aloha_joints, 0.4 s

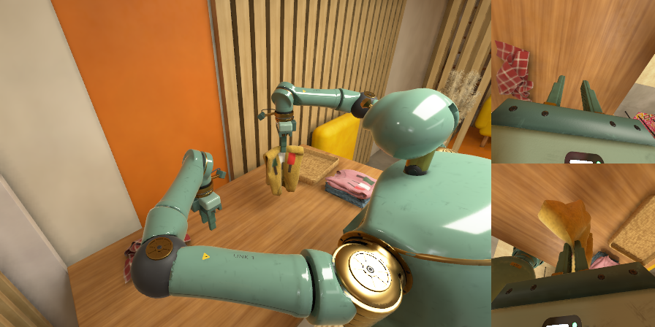R joints 126 24 -95 77 -113 122 -36, 566 -127 1069, 0 0 -100, 74 -67 0, 7. L joints 117 50 -97 99 -118 113 -79, 529 268 971, 0 0 -100, -100 0 0, 32. Torso joints 230. Base. Camera 37 504 1477, 67 -55 -50, -66 -75 -6
[2.037, 0.879, -1.687, 1.725, -2.055, 1.976, -1.380, 0.29, 2.191, 0.412, -1.659, 1.342, -1.964, 2.127, -0.633, 0.07, 0.230, 0.000, 0.000, 0.000]

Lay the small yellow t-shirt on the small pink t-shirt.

[2.037, 0.879, -1.687, 1.725, -2.056, 1.976, -1.379, 0.29, 2.200, 0.496, -1.659, 1.377, -1.989, 2.157, -0.423, 0.07, 0.230, 0.000, 0.000, 0.000]
